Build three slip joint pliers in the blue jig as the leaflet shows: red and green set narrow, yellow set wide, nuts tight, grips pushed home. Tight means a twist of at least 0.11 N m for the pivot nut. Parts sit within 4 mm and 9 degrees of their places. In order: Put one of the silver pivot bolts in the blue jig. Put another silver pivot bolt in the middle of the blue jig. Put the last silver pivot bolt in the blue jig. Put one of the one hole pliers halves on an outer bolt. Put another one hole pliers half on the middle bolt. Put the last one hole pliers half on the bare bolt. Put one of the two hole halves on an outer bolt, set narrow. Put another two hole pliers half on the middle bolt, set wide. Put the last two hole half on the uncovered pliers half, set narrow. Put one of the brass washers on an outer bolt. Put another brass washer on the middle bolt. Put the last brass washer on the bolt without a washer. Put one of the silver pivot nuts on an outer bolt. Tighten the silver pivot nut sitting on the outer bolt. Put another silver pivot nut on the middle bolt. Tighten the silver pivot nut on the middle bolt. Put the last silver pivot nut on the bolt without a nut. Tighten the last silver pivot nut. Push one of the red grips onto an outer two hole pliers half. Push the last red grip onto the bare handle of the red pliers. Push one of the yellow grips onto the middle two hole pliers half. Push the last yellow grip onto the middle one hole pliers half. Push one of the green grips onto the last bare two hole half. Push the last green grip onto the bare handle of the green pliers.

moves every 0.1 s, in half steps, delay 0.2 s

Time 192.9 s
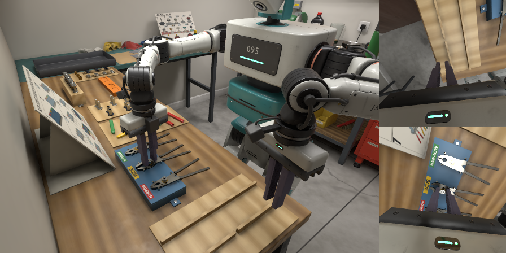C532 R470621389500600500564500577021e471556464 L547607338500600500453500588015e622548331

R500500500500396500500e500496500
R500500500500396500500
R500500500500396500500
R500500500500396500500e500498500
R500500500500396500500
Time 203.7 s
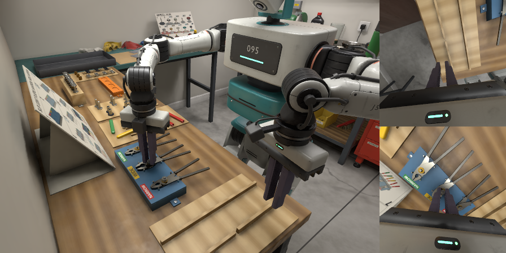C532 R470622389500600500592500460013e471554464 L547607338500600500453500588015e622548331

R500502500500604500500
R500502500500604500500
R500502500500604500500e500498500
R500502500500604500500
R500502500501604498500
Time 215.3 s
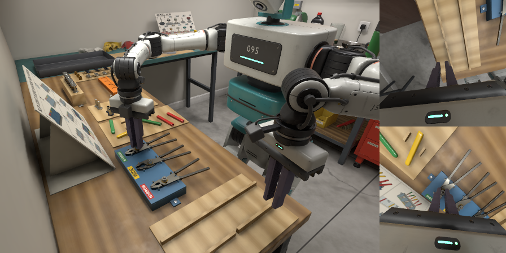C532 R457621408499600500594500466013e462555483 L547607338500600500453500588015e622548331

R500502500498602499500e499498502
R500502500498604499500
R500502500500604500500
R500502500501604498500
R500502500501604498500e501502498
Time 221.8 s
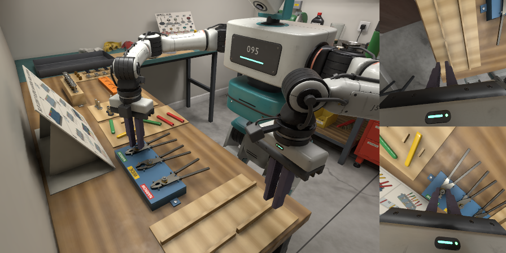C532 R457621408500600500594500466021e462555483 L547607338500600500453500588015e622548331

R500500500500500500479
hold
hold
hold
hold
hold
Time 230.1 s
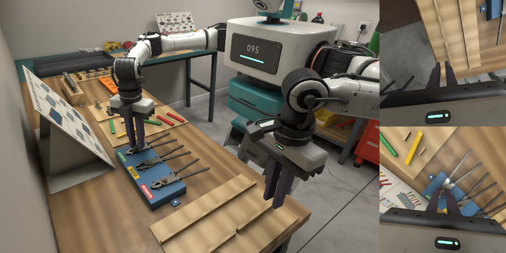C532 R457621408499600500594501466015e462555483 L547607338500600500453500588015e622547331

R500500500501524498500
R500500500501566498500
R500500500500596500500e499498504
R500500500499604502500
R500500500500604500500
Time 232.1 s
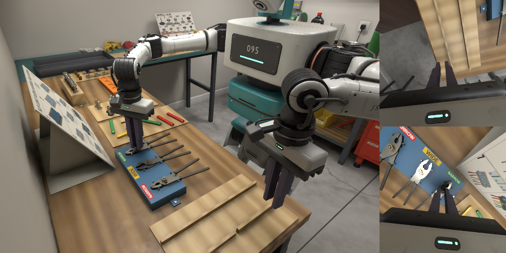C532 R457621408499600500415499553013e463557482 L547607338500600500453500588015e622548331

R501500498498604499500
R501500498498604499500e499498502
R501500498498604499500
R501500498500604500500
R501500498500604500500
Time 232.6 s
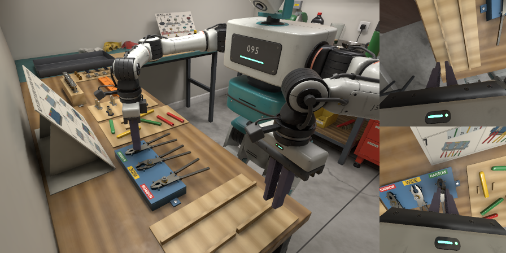C532 R457621408500600500500500600013e463557483 L547607338500600500453500588015e622548331

R501500498498604499500
R500500500497580501500
R500500500500538500500e499496504
R500500500500510500500
hold
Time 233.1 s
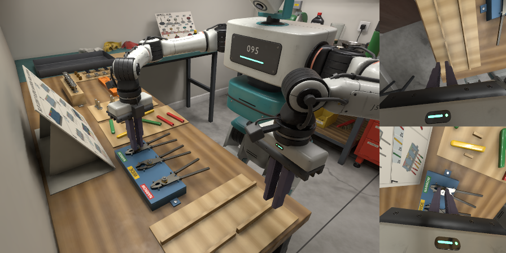C532 R457621408500600500575500566013e463559483 L547607338500600500453500588015e622548331

hold
R500500500500500500515
R500500500500500500508
hold
hold
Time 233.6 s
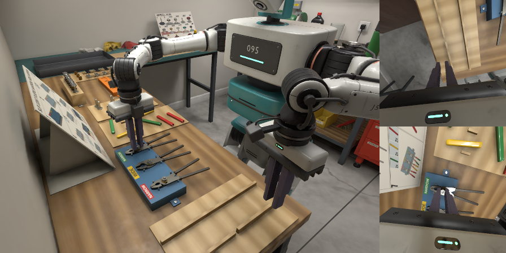C532 R457621408500600500576500564013e463558483 L547607338500600500453500588015e622548331

hold
hold
R500500500500476500500
R500500500500434500500
R500500500500404500500
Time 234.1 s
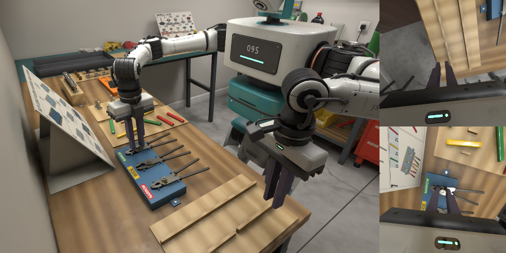C532 R457621408500600500571500570021e463558483 L547607338500600500453500588015e622548331

R500500500500396500500
R500500500500396500500e499492502
R500500500500396500500
R500500500502396501500
R500500500502396501500
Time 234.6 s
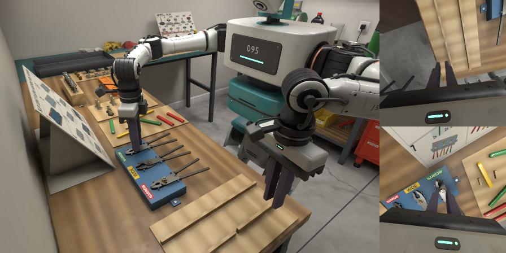C532 R457621408500600499483501599021e463558483 L547607338500600500453500588015e622548331

R500500500500396500500e499490502
R500500500500396500500
R500500500500396500500
R500500500500396500500
R500500500500396500500
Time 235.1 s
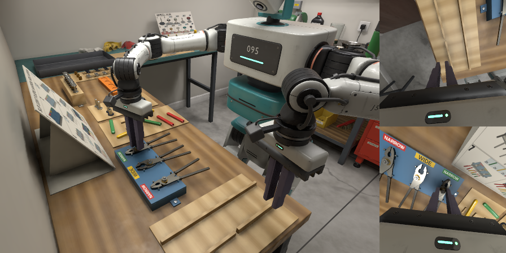C532 R457621408500600500408500538021e462557483 L547607338500600500453500588015e622548331

R500500500502394501500e501496498
R500500500502394501500
R500500500500396500500
R500500500500396500500e499492502
R500500500500396500500
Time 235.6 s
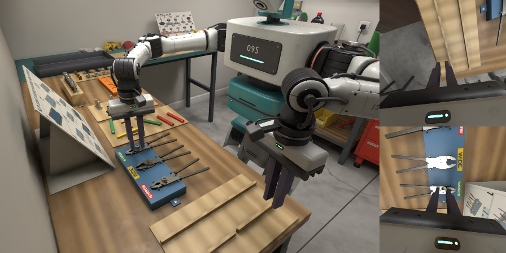C532 R457622408500600500418500442021e463557482 L547607338500600500453500588015e622547331

R500498500500396500500
R500500500500396500500
R500502500500396500500
R500500500500396500500e499494504
R500500500498396499500
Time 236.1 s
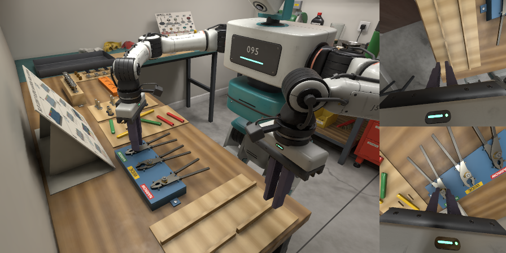C532 R457622408500600501505501400021e463556482 L547607338500600500453500588015e622548331

R498500499498396499500
R498500499500396500500
R500500500500396500500e500494500
R502500501500420500500
R500500500499462502500
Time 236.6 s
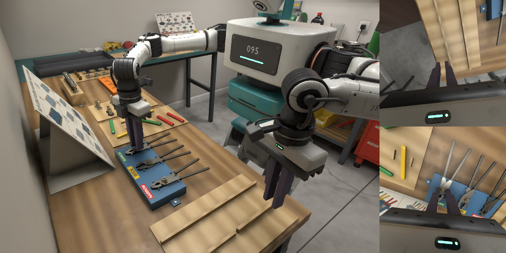C532 R457622408500600500587500451021e463555483 L547607338500600500453500588015e622548331

R500500500
R500500500500500500500
hold
R500500500500500500479
hold
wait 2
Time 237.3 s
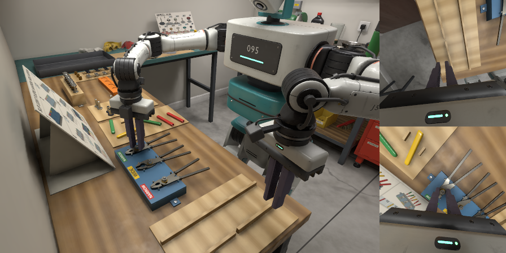C532 R457622408500600500594500467021e462555483 L547607338500600500453500588015e622548331

R500500500
hold
R500500500500524500500
R500500500500568500500
R500500500500596500500e500498500
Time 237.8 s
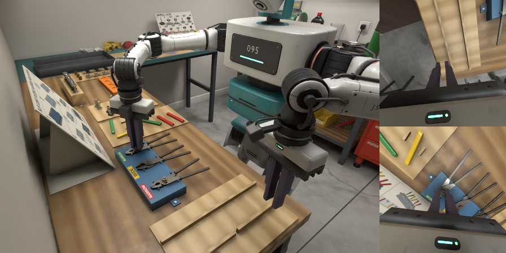C532 R457622408500600500593500464013e462555483 L547607338500600500453500588015e622548331

R500500500500602500500
R500500500500604500500
R500500500500604500500
R500500500500604500500e501498496
R500500500500604500500
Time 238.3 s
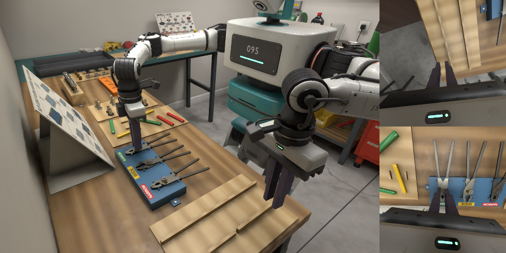C532 R457622408499600500519500402013e462556483 L547607338500600500453500588015e622548331

R500500500500604500500
R502500501500604500500
R502500501501606498500e501498503
R502500501499606497500
R502500501500604500500
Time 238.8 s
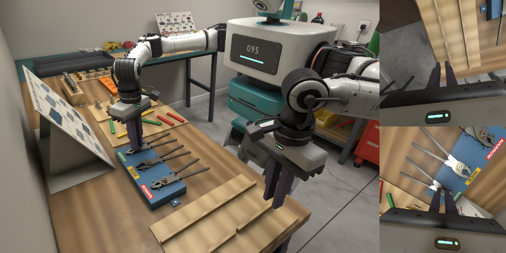C532 R457622408499600500427499432013e463556483 L547607338500600500453500588015e622547331

R502500501500604500500
R502500501501604498500e501500496
R502500501499604497500
R503500499498604499500
R503500499500604500500
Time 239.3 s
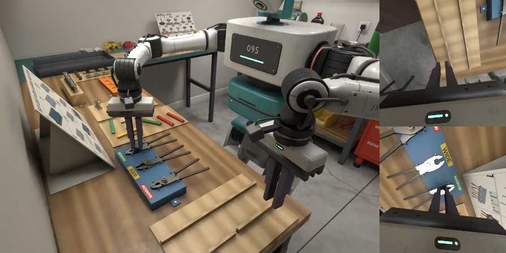C532 R457622408499600500401499516013e463557483 L547607338500600500453500588015e622548331

R503500499501604498500e501496498
R503500499499604497500
R503500499498604499500
R503500499498604499500
R501500498498604499500
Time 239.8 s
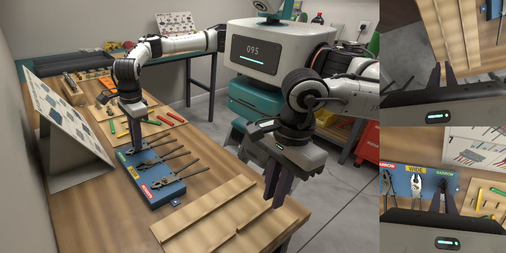C532 R457622408499600500460500592013e463557483 L547607338500600500453500588015e622548331

R501500498499604497500e500498500
R501500498498604499500
R501500498500604500500
R501500498500582500500
R501500498498538499500
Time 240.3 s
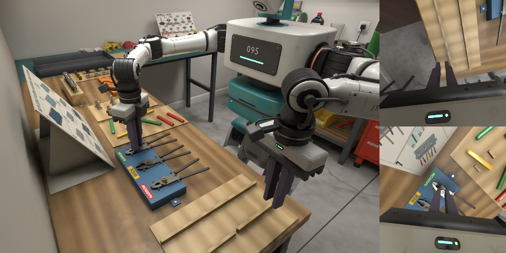C532 R457622408500600500556500583013e463558482 L547607338500600500453500588015e622548331

hold
hold
R501500498500500500515
R501500498500500500508
hold
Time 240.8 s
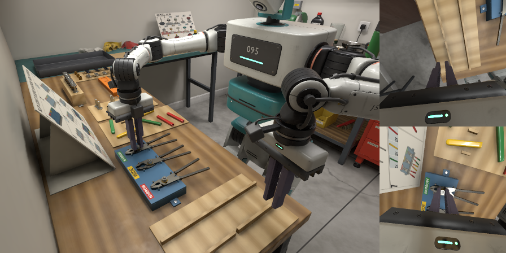C532 R457622408500600500576500565013e463559482 L547607338500600500453500588015e622548331

hold
hold
hold
R499500502500494500500
R499500502500456500500
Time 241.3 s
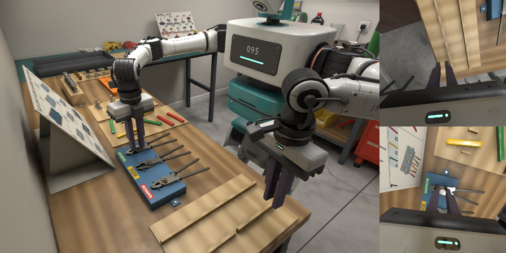C532 R457622407500600500576500565021e463559482 L547607338500600500453500588015e622548331

R499500502500416500500
R500500500500398500500e499492504
R500500500500396500500
R500500500500396500500
R500502500500396500500
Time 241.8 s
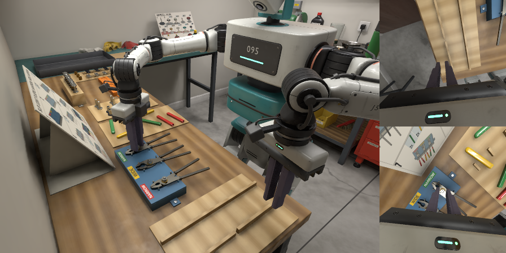C532 R457622408500600500523500597021e463558483 L547607338500600500453500588015e622548331

R500500500500396500500e499492497
R499500502500396500500
R500498500500396500500
R500498500500396500500
R500500500500396500500e500496500
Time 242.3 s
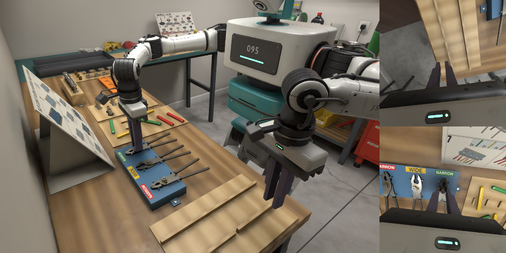C532 R457622408500600500430500571021e463557483 L548607338500600500453500588015e622548331

R500500500499394502500
R498500499499394502500
R500500500502396501500e501492496
R500500500502396501500
R500498500500396500500
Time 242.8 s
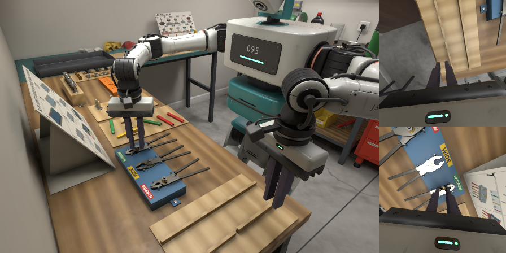C532 R457622408500600500402500479021e463556482 L547607338500600500453500588015e622548331

R500500500500396500500
R500500500500396500500e499494504
R500500500500396500500
R500500500500396500500
R500500500500396500500
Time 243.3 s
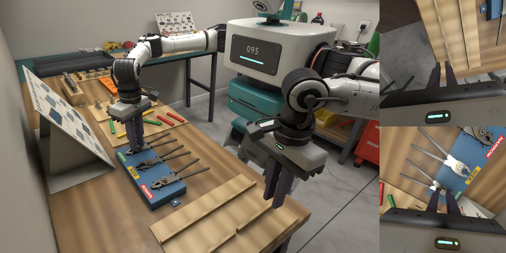C532 R457622408500600500475500403021e463555483 L547607338500600500453500588015e622548331

R500500500500396500500e499494504
R500500500500396500500
R500498500500396500500
R500500500500396500500
R500500500500402500500
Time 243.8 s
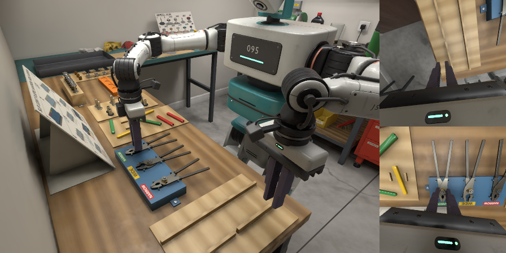C532 R457621408500600500569500427021e462555483 L547607338500600500453500588015e622548331

R500500500500440500500
R500500500500480500500
Re499492497
hold
hold
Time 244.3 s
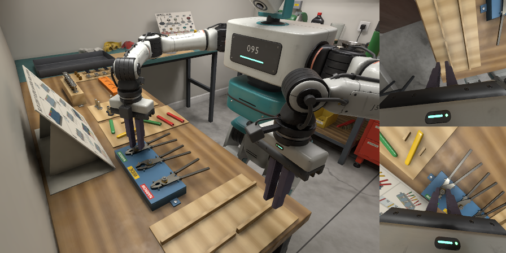C532 R457622408500600500594500467021e462555483 L547607338500600500453500588015e622548331

R500500500500500500479
hold
hold
hold
hold
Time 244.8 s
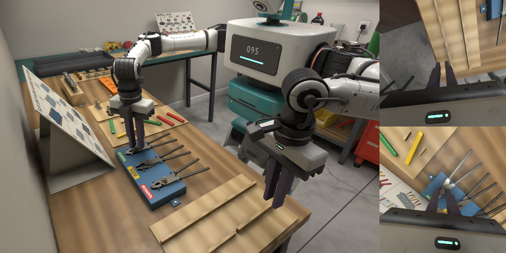C532 R457621408499600500594501467013e462554483 L547607338500600500453500588015e622548331

hold
R500500500500508500500
R500500500498546499500
R500502500498584499500
R500502500500600500500
R500500500500604500500e500500500
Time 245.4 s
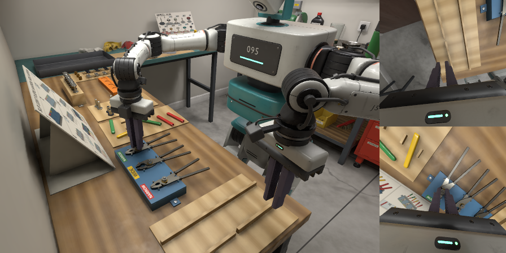C532 R457621408500600499583500445013e462555483 L547607338500600500453500588015e622548331

R500500500500604500500
R500500500501604498500
R500500500501606498500e501500498
R502502501500606500500
R502502501500604500500
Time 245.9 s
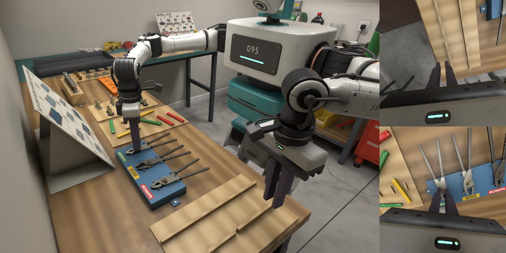C532 R457621408500600500498500400013e463556483 L547607338500600500453500588015e622548331

R502500501501604498500e501500496
R502500501501604498500
R502500501500604500500
R502502501500604500500e500500500
R502502501499604497500
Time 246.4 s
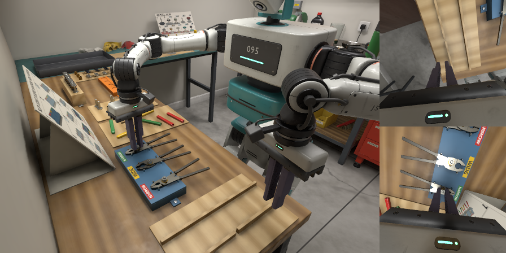C532 R457622408499600500415499448013e462556483 L547607338500600500453500588015e622548331

R503502499499604497500
R503502499501604498500
R501502498501604498500e502500501
R501502498498604499500
R500502500498604499500
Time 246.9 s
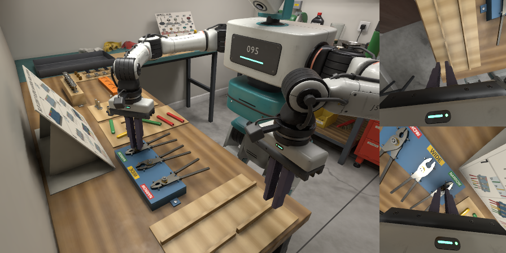C532 R457622408499600500410499544013e463557482 L547607338500600500453500588015e622548331

R500502500499606497500
R501502498501606498500e501500498
R501502498500604500500
R501502498500604500500
R500502500498604499500
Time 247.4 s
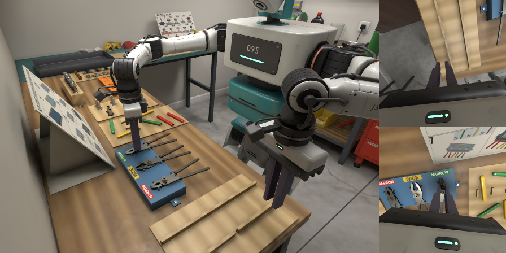C532 R457622408500600501490499599013e463557482 L548607338500600500453500588015e622548331

R501502498497606501500e498502506
R501502498500598500500
R500502500500562500500
R500502500
hold
